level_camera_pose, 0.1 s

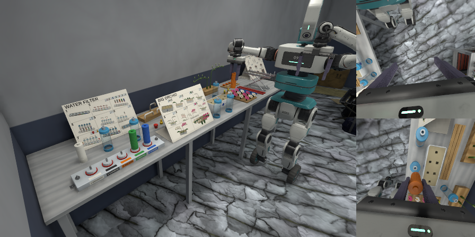R 428 437 1446, 0 100 0, -67 0 74, 41. L 779 330 1104, 0 100 0, 67 0 -74, 128. Base. Camera 1516, -1 48 88, 100 2 0
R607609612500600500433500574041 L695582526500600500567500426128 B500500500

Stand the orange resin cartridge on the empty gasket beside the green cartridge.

R607609611500600500433500574031 L695583526500600500567500426128 B549500500
